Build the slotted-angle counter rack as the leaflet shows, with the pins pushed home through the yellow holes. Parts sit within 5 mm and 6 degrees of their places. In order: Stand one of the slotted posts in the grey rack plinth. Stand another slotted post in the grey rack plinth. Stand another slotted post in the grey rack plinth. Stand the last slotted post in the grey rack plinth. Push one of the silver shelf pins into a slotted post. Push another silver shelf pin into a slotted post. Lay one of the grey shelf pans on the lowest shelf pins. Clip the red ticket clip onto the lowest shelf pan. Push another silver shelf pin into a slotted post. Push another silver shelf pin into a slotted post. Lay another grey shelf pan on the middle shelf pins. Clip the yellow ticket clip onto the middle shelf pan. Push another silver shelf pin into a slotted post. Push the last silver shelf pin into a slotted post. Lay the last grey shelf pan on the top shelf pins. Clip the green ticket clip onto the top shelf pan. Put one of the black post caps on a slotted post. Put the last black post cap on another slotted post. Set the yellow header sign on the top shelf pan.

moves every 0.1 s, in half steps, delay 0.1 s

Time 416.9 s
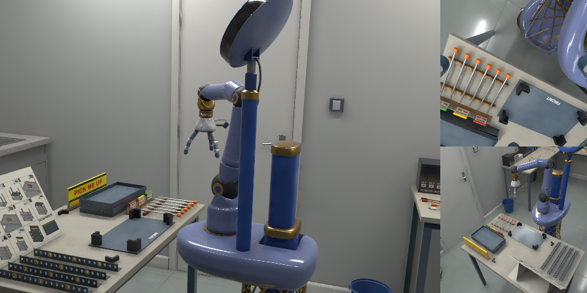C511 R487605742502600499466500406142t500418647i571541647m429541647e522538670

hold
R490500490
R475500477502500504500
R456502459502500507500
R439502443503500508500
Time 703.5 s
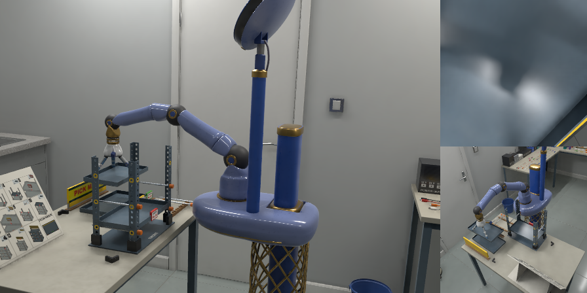C511 R377642788498600498405499530142t500401633i596552631m404553630e455564766

R539416523t500467465i503519481m497519481
R542418523t500466464i503520480m497519480
R542420523t500465464i502519481m498519481
R543418518t500465463i502519480m498518481
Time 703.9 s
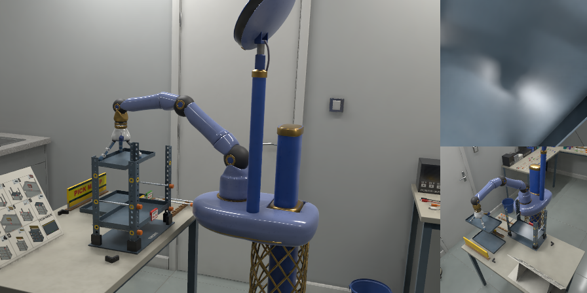C511 R386624793498600498405499530142t500402633i596553630m404554630e463554766

R544420511t500465463i502519480m498519481
R548420504t500464463i502519480m498519481
R549422497t500464464i502519480m498518481
R549420494t500463464i502518481m498517481
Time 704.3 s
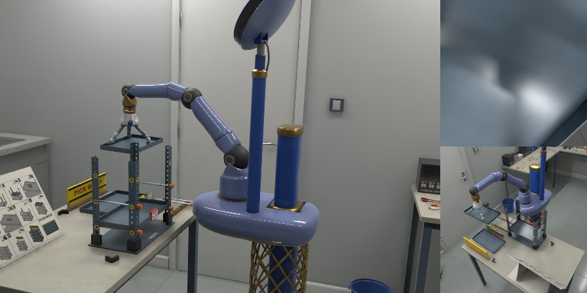C511 R394608795498600498405499530142t500403632i595555630m404555629e469547765

R551420490i502519480m498518481
R549424480t500463464i502519481m498518481
R547432467i502519480m498518481
R532452442t500463463i502519480m498518481
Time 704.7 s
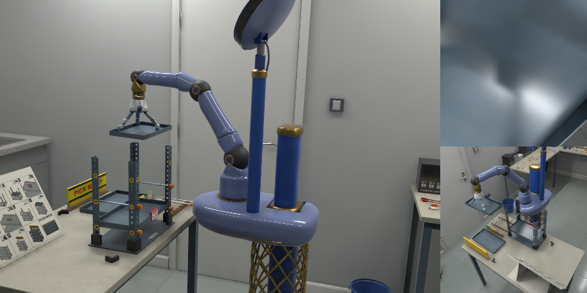C511 R406590792498600498405499530142t500403633i595554630m404555630e481537759

R517472420t500463463i502519480m498518481
R505488409498502496500t500463464i502518480m498517481
R504496408t500463464i502518480m498517481
R504498408t500463463i502518481m498517482
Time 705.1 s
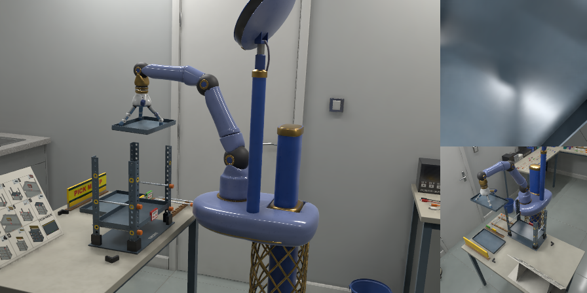C511 R410585777499600498405499531142t500404633i595555630m404555629e486532752

R504496408t500463463i502518481m498517482
R501496408t500463464i502518481m498517482
R501498408t500463465i502518481m498517482
R504498408497500497500i503518481m498517482
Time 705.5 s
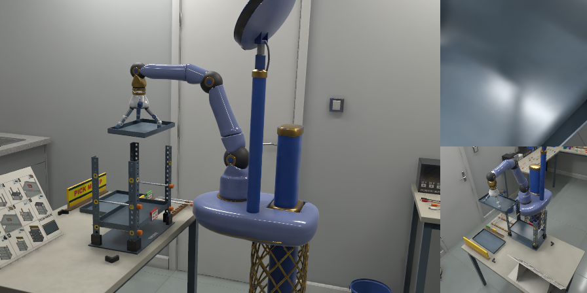C511 R411585757499600498405500531142t500404632i595555630m404556629e490529745

R504498408t500463465i503518481m498517482
R504498408t500463463i503518480m498517481
R504498408t500463464i503518481m498517482
R504496408499498499500t500463463i503518481m498517482
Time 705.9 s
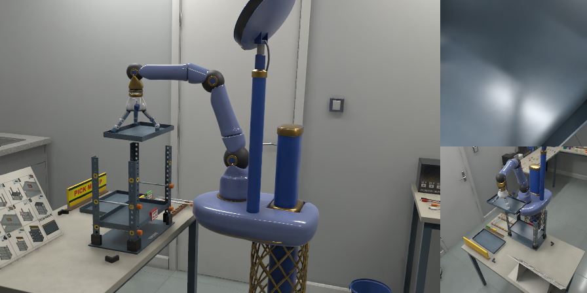C511 R412585734500600497405501532142t500404633i595555630m404555629e492527738

R503498409t500463464i503518481m498517482
R501502408497500497500t500463463i503518481m498517482
R501504411t500463464i503517481m498517482
R501514411t500463463i503517481m498517482
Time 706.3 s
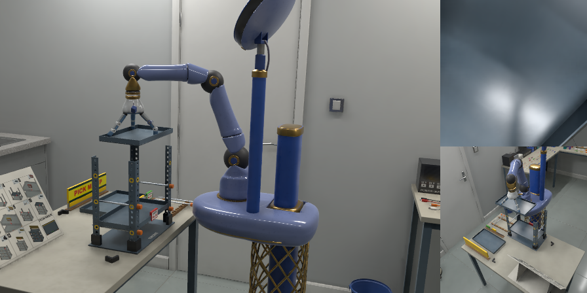C511 R413586713502600497405503532142t500404633i595555630m404555629e489528734

R500524418t500463464i503517481m498517482
R498530438t500463463i503517481m498517482
R499528460t500463464i503517481m498517482
R501516482t500463463i503517481m498517482
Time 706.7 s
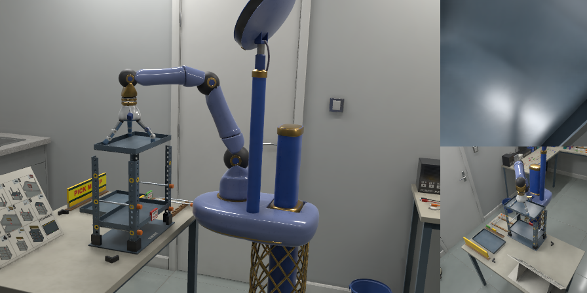C511 R413592697502600497405503532142t500404633i595555630m404555629e485529730

Rt500463464i503517481m498517482
Rt500463463i503517481m498517482
Rt500463464i503517481m498517482
Rt500463463i503517481m498517482
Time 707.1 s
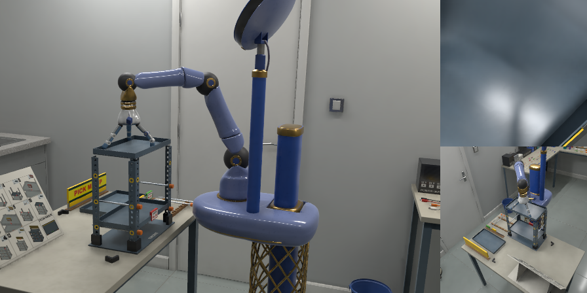C511 R413593696502600496405503532142t500404633i595555630m404555629e485529730

R500500500t500463463i503517481m498517481
R497504500t500463463i503517481m498517482
R497506500499498499500t500463464i503517481m498517482
R500506500t500463465i503517481m498516482e493502507
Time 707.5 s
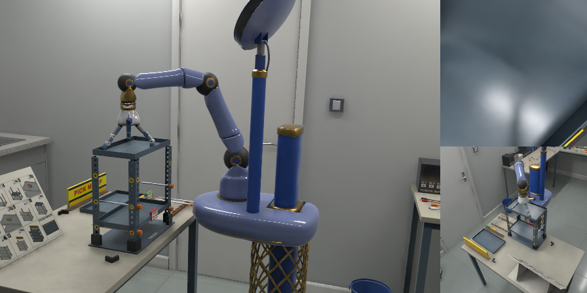C511 R412594696502600496405503531142t500404632i595555630m404556629e485530730

R501506501i503517481m497516481
R501506501t500463463i503517481m497517482
R500506500t500463463i503517481m497517482
R500506500i503517481m497516482
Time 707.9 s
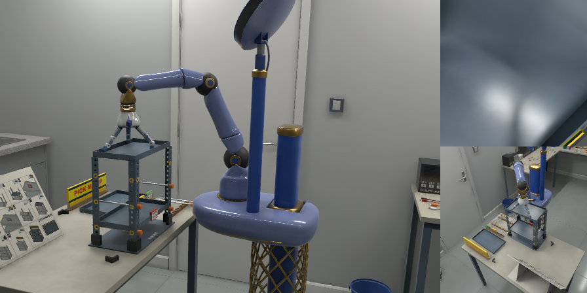C511 R412596696502600496405503531142t500404633i595555630m404556629e484530731

R500506500t500463464i503517481m497516482
R500506500t500463463i503517481m497517482
R501508501t500463464i503517481m497516482
R501506501t500463463i503517481m497516482
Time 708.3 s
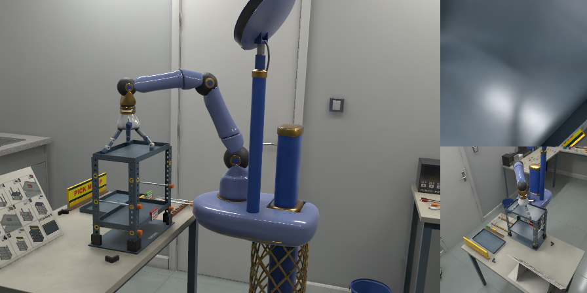C511 R412598696502600496405503531142t500404633i595555630m404555629e484530731

Rt500463464i503517481m497516482
Rt500463463i503517481m497516482
R500498500t500463463i503517481m497516482
Rt500463463i503517481m497516482
R500500500t500463464i503517481m497516482
R501508501t500464465i503516481m497516482
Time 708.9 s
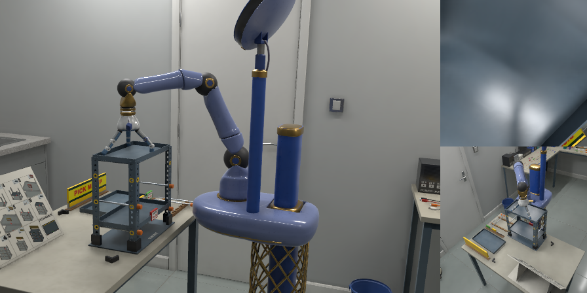C511 R412599696502600496405503531142t500404632i595555630m404555629e484530731

R501518501t500463464i503516481m497516482
R500530500i503517481m497516482
R500540500t500463464i503517481m497516482
R500542500i503517481m497516481
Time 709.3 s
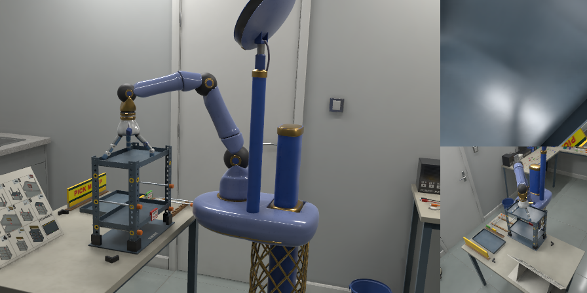C511 R412606696502600496405503531142t500404633i595555630m404555629e483530732

R501542501t500463464i503516481m497516482
R501544501t500463463i504516481m497516482
R500544500t500463464i504516481m497516482
R501544499t500463463i503517481m497516481
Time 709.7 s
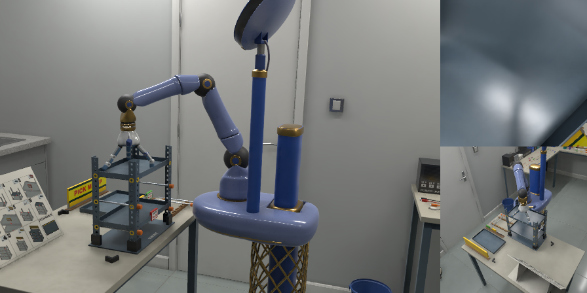C511 R412615696502600496405503531142t500403633i595555630m405555630e482531732

R501544499t500463463i503517481m497516481
R500544500t500463463i503517481m497516481
R500544500t500463464i503516481m497516482
R501544501i503516481m497516482
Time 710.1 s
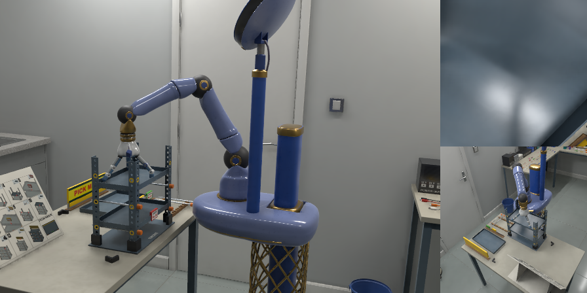C511 R412626696502600496405504531142t500403633i595555630m405555630e479533732

R501540501t500463463i503517481m497516481
R500532500i503517481m497516481
R500522500t500463463i503516481m497516481
R500514500t500463463i504516481m497516481
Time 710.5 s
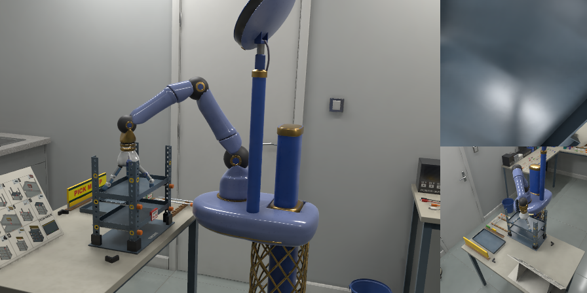C511 R412635696502600496405503531142t500403632i595555630m405555630e475535732

R500508503t500464464i504516481m497516481
R500504503t500464465i504516481m497516482
R500502500t500464465i504516481m497516482
R500502500t500464465i504516481m497516482
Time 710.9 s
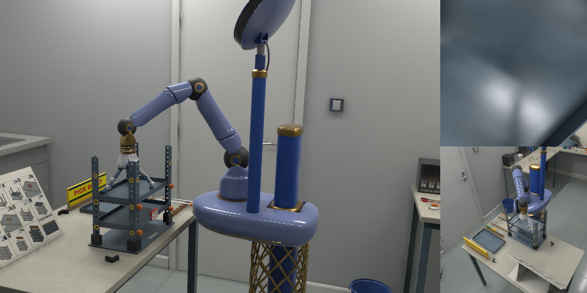C511 R412637696502600496405503531142t500403632i595555630m405555629e474535732

R500502500t500464465i504516481m497516482
R500502500500500500500t500464465i504516481m497516482
Rt500464465i504516481m497516482
Rt500464465i504516481m497516482
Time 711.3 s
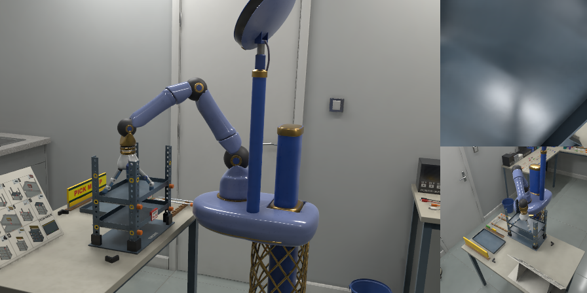C511 R412637696502600496405503531142t500403632i595555630m405555630e474535732

Rt500464465i504516481m497516482
Rt500478486i499508492m501508492
R500500500t500494501i493498502m508498502
R500498500t500501506i489495506m511494507
R500496500t500503505i489495506
R500492500t500503503i493495505m507495505
